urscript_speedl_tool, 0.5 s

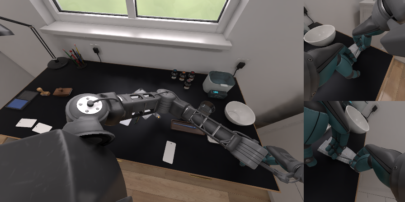R 533 565 32, 11 99 -11, 29 7 96, 0, tips 31 55 117, 21 65 126, 4 61 126, -13 62 122. L 437 557 29, 20 90 -39, -69 -15 -70, 34, tips 15 -22 124, 21 -72 125, 4 -72 125, -12 -72 121. Base. Camera 583, 0 84 54, 100 0 0

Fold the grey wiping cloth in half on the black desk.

speedl(in_tool([0.000, 0.000, 0.000, 0.00, 0.00, 0.00]), a=5) # right
rq_move(255) # right
set_thumb([0.000, 0.000, 0.000]) # right
set_index([0.000, 0.000, 0.000]) # right
set_middle([0.000, 0.000, 0.000]) # right
set_ring([0.000, 0.000, 0.000]) # right
speedl(in_tool([0.014, 0.010, -0.039, 0.00, 0.00, 0.00]), a=5) # left
rq_move(164) # left
set_thumb([0.000, 0.000, 0.000]) # left
set_index([0.000, 0.000, 0.000]) # left
set_middle([0.000, 0.000, 0.000]) # left
set_ring([-0.001, 0.003, -0.002]) # left
set_base([0.000, 0.000, 0.000])
